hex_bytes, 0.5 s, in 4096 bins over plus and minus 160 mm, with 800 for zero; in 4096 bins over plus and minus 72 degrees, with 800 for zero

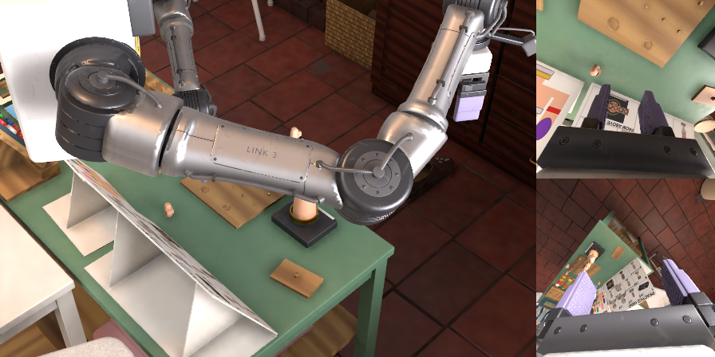R 290 790 1013, 0 100 0, 14 0 -99, 94. L -175 1200 1273, 0 100 0, 87 0 -49, 42. Camera 1350, -1 69 72, 100 2 0

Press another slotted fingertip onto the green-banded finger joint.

8008018008008008000005E14D7B917FD7FBAF98E2
